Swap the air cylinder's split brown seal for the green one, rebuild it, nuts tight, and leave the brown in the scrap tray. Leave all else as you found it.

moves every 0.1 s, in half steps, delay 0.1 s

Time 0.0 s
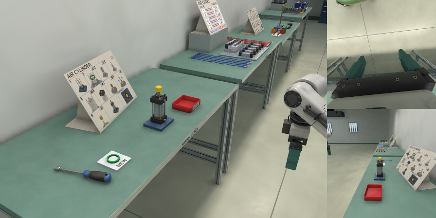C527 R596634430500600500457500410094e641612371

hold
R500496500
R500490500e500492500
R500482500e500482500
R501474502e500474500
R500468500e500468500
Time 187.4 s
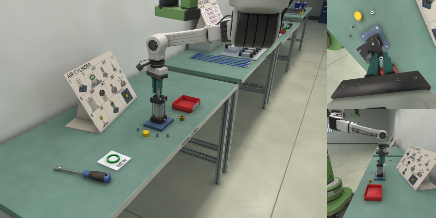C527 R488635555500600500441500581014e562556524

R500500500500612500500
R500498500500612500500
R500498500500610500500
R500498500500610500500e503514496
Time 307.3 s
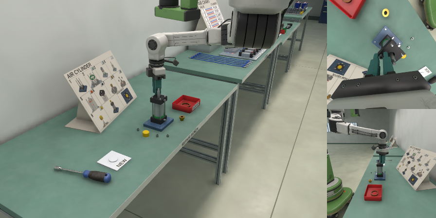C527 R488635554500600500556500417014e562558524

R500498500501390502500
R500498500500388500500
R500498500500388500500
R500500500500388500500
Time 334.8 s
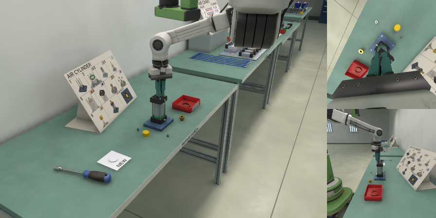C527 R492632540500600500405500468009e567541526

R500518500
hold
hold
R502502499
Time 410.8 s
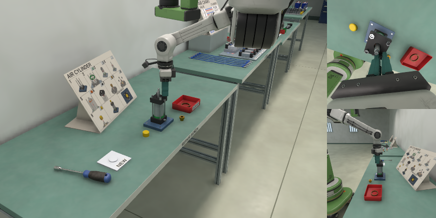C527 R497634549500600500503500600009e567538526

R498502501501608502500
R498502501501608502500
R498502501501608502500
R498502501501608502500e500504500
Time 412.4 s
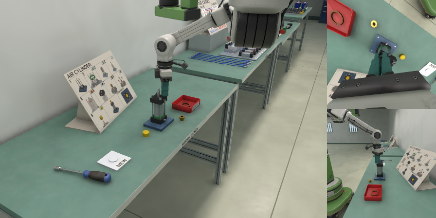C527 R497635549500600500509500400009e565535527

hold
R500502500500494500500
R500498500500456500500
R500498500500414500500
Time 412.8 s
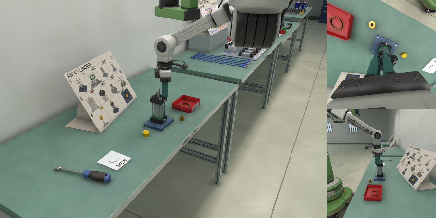C527 R497635549500600500516500401014e564535527

R502498499500394500500
R502500499500390500500
R500500500500388500500
R500500500500388500500
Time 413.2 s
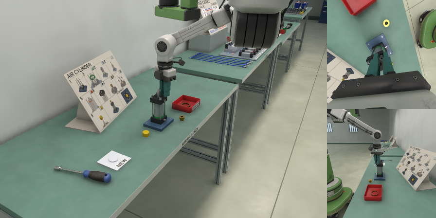C527 R497635549500600500574500433014e565536526

R500498500500388500500
R500498500500388500500
R500498500500388500500
R500498500500388500500
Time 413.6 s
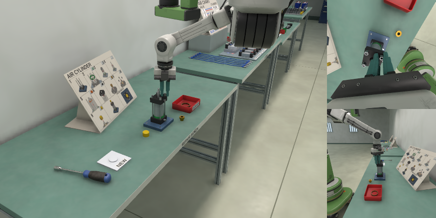C527 R497635549500600500600500508014e566537526

R500498500500388500500
R500500500500388500500
R500500500500388500500
R502500499500388500500
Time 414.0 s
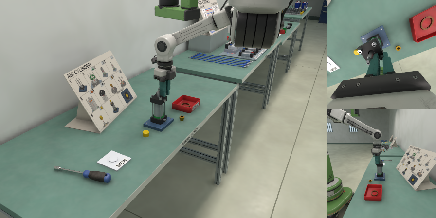C527 R497635549500600500555500583014e566538526

R502498499500388500500
R500498500500388500500
R499498498500388500500
R499500498500390500500
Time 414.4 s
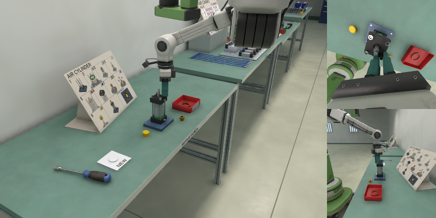C527 R497634549500600500488500599014e567539526

R500500500500390500500
R500498500500388500500
R500498500500388500500
R500498500500388500500
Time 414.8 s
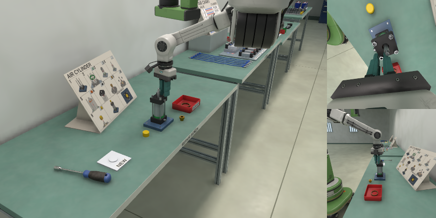C527 R497634549500600500420500560014e567539526

R500500500500388500500
R500500500500388500486
R500500500500388500500
R500498500500396500500
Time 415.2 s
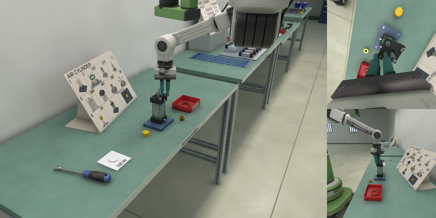C527 R497634549500600500401500484014e568540526

R502498499502432499500
hold
hold
hold
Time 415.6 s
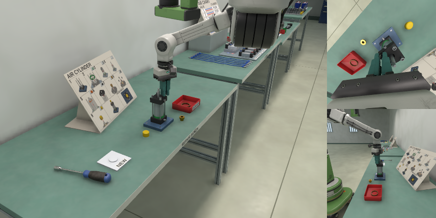C527 R497634549500600501415500447009e568540526

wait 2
R499500498498544501500
R499500498498590501500
R499500498500610500500
R499500498500610500500
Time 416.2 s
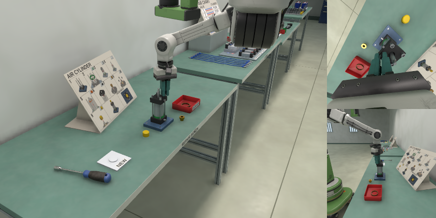C527 R497634549500600500403500475009e568540526

R499500498500612500500
R499500498498612501500
R499500498499612503500
R499500498501612502500
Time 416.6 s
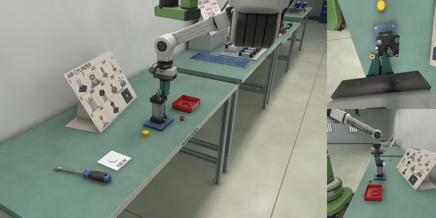C527 R497634549500600500415500553009e567539526

R499500498500612500500
R499500498500610500500e500504500
R499500498501612502500
R497500499501612502500
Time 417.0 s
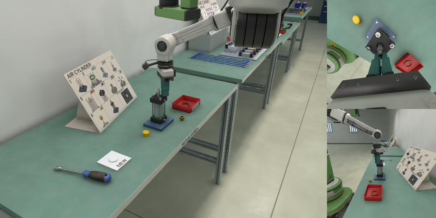C527 R497634549501600500478500598009e567539526

R497500499501612502500
R497500499501612502500
R498500501501612502500
R498500501501612502500
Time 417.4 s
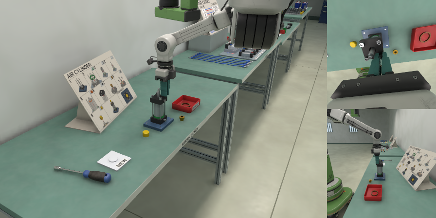C527 R497634549500600500556500583009e567538526

R498500501501612502500
R498500501501610502500
R498500501501610502500
R498500501500612500500
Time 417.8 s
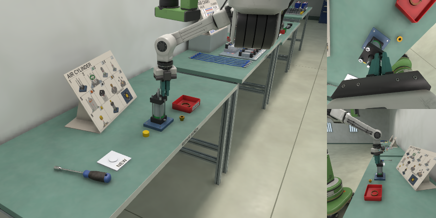C527 R497634549500600500598500518009e566537526

R500500500500612500500
R500500500501612502500
R500500500501612502500
R500500500500612500500
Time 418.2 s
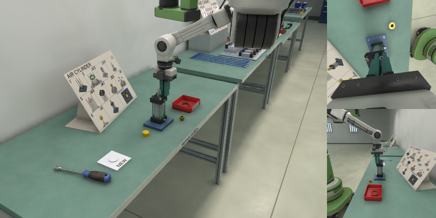C527 R497634549500600500581500441009e566536526

R500500500500612500500
R500500500500604500510
R500500500500566500505
R500500500500526500500
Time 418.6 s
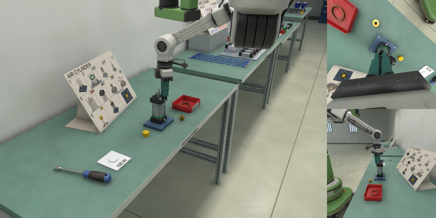C527 R497634549500600500509500400009e564534527

hold
hold
hold
R502498499500492500500
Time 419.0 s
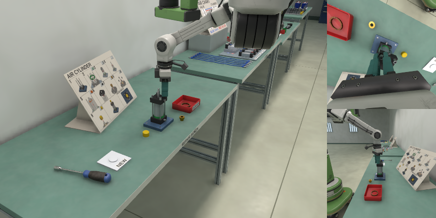C527 R497635549500600500504500400014e564534527

R502498499500456500500
R500498500500414500500
R500500500500392500500
R500500500500390500500
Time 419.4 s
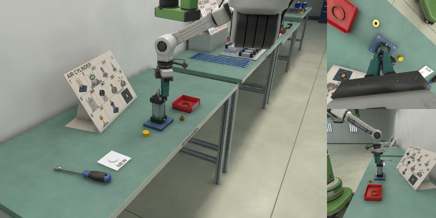C527 R497634549500600500534500406014e565535527

R500500500500390500500
R500500500500388500500
R500500500500388500500
R500500500500388500500
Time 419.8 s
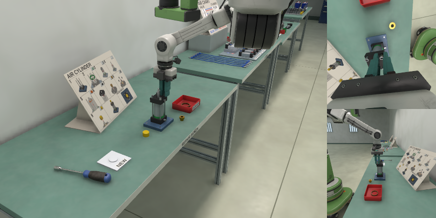C527 R497635549500600500591500459014e566536526

R500498500500388500500
R502498499500388500500
R500500500500388500500
R500500500500388500500
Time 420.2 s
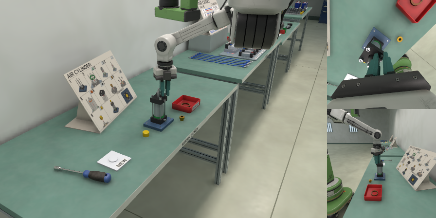C527 R497634549500600500593500537014e566538526

R500500500500388500500
R502498499500388500500
R500500500500388500500
R500500500500388500500
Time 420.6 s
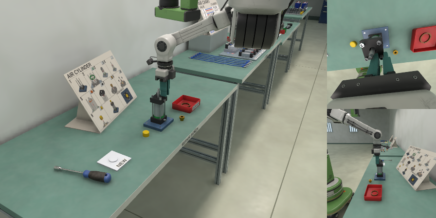C527 R497634549500600500537500593014e567539526

R500500500500388500500
R500498500500388500500
R499498498500390500500
R499500498500390500500
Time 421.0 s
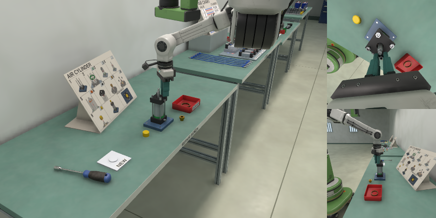C527 R497634549500600500450500586014e567539526

R500500500500388500500
R500498500500388500500
R500498500500388500500
R502500499500388500486
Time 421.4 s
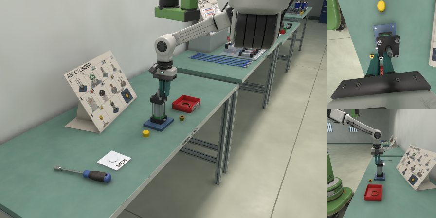C527 R497634549500600500406500534014e568540526

R502500499500388500500
R500500500500396500500
R500500500500432500500
hold
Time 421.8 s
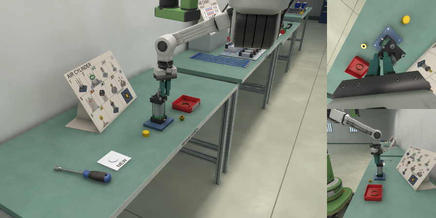C527 R497634549499600500410500457013e568541526

hold
hold
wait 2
R500500500500544500500
R500500500500588500500
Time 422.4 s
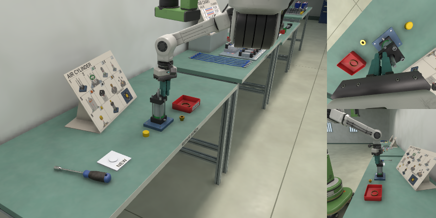C527 R497635549499600500415500447009e568541526

R499500498500610500500
R499500498500612500500
R499500498500612500500
R500500500500612500500
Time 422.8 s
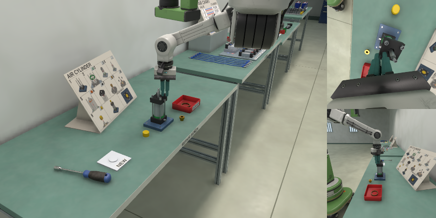C527 R497635549500600500401500515009e568540526

R500500500498612501500
R499500498501612502500
R499500498501612502500
R499500498500612500500
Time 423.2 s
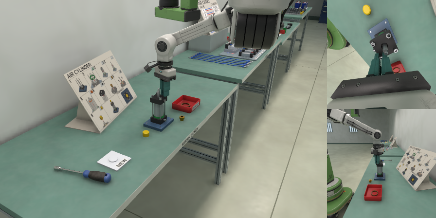C527 R497635549500600500442500581009e567539526

R499500498498612501500
R500500500501612502500e500504500
R500500500501612502500
R500500500501612502500
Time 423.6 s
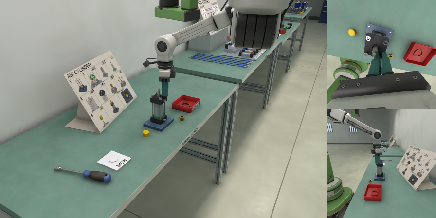C527 R497635549500600500519500598009e567539526

R498500501500612500500
R498500501500612500500
R498500501501612502500
R500500500501612502500
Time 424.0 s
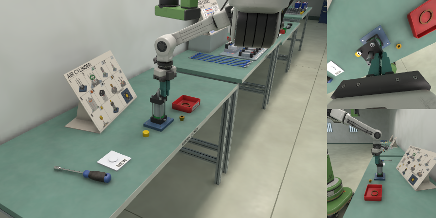C527 R497635549500600500584500554009e566538526

R500500500501612502500
R500500500500612500500
R500500500500612500500
R500500500500612500500
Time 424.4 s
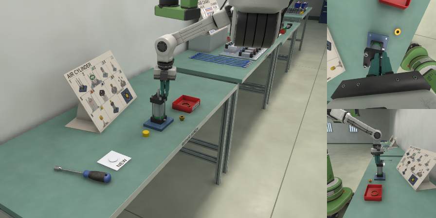C527 R497635549500600500597500477009e566537526

R500500500500612500500
R500500500500612500500
R500500500500612500500
R500500500500604500510
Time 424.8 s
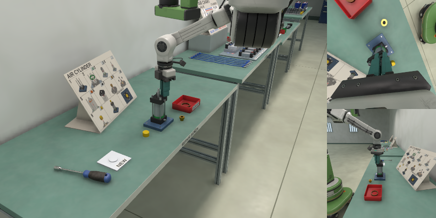C527 R497635549500600500551500414009e565536526

R500500500500566500505
R500500500500526500500
hold
R500498500500492500500
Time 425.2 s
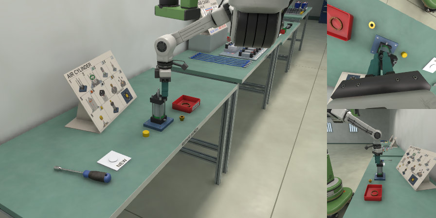C527 R497635549500600500503500400014e565535527

R500498500500456500500
R502498499500414500500
R502500499500392500500
R500500500500388500500
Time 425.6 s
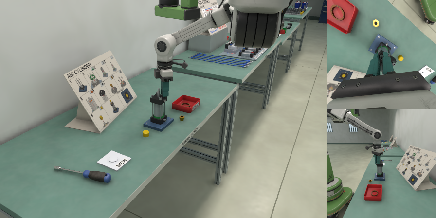C527 R497635549500600500533500406014e565535526

R499500498500388500500
R500498500500388500500
R500498500500388500500
R500500500500388500500
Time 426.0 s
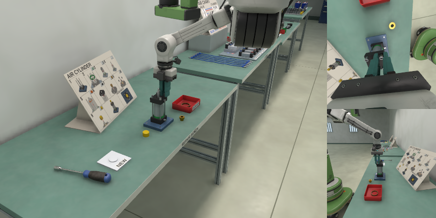C527 R497635549500600500591500459014e566537526

R500500500500390500500
R500500500500390500500
R500500500500388500500
R500500500500388500500
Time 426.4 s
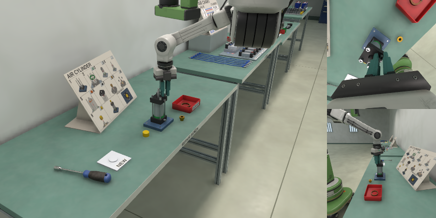C527 R497635549500600500593500537014e566538526

R500498500500388500500
R502498499500388500500
R502500499500388500500
R500500500500388500500
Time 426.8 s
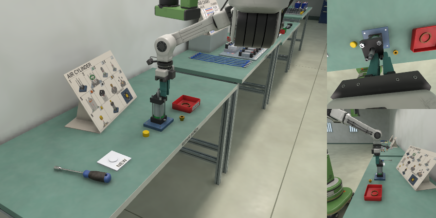C527 R497635549500600500538500593014e567539526

R500500500500388500500
R500498500500388500500
R500498500500388500500
R500498500500388500500
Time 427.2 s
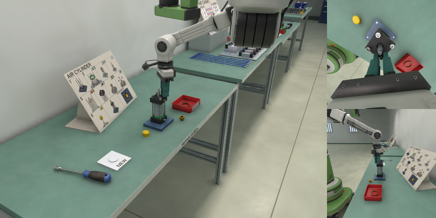C527 R497635549500600500450500587014e567539526

R500500500500388500500
R500500500500388500500
R499500498500390500500
R499500498500390500486
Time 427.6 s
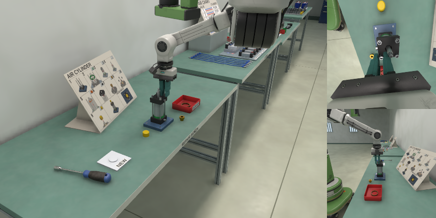C527 R497635549500600500406500534014e567540526

R500500500500388500500
R500500500500394500500
R502498499500432500500
hold
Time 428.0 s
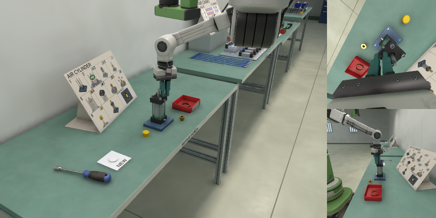C527 R497635549500600500410500457010e568541526

hold
hold
hold
hold
R500498500500544500500
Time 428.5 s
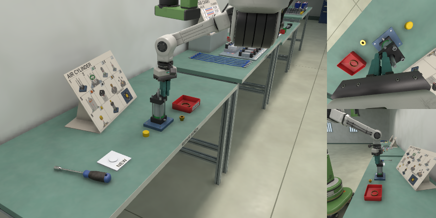C527 R497635549500600500415500447009e568541526

R500498500500588500500
R499498498500610500500
R499498498500612500500
R499498498500612500500
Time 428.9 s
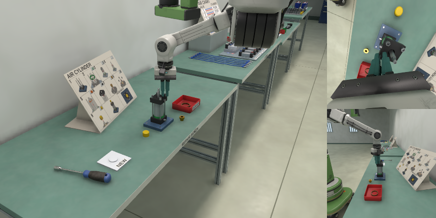C527 R497635549500600500400500505009e568540526

R499498498500612500500
R499498498500612500500e500504500
R499498498501612502500
R500498500501612502500
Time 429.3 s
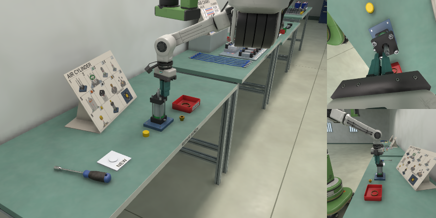C527 R497635549501600500435500576009e567540526

R500498500499612503500
R499498498499612503500
R499498498500612500500
R497498499500610500500
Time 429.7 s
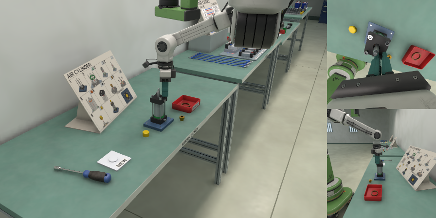C527 R497635549500600500509500600009e567540526

R498498501500610500500
R500498500501612502500
R500498500501612502500
R500498500500612500500
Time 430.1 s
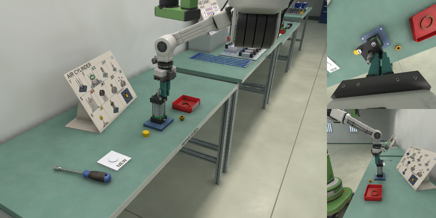C527 R497635549500600500578500563009e567539526

R500498500500612500500
R500498500500612500500
R500498500500612500500
R500498500500612500500
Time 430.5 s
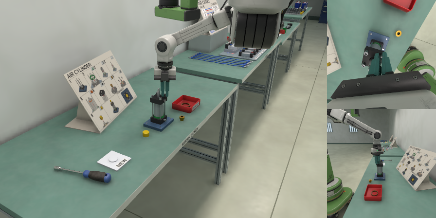C527 R497635549500600500599500487009e566538526

R500498500500612500500
R500498500500612500500
R500500500500612500500
R500498500500612500500
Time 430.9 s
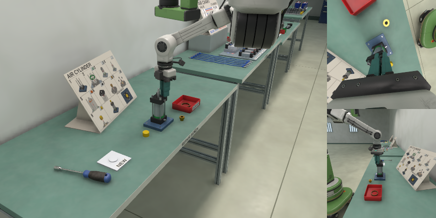C527 R497635549500600500559500419009e566536526

R500498500500604500510
R500498500500568500505
hold
hold
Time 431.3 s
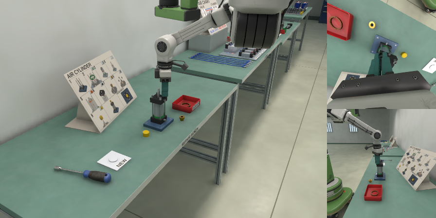C527 R497635549500600500503500400014e565535527

R502500499500492500500
R502500499500456500500
R500500500500414500500
R500500500500392500500
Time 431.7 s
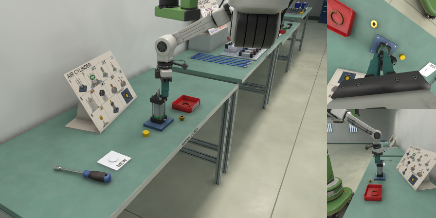C527 R497635549500600500524500403014e565535527

R500500500500388500500
R499500498500388500500
R499498498500388500500
R500498500500388500500
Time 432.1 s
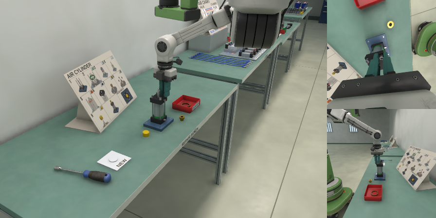C527 R497635549500600500591500459014e566537526

R501500502502388499500
R500500500502388499500
R501498497500388500500
R502498499500390500500
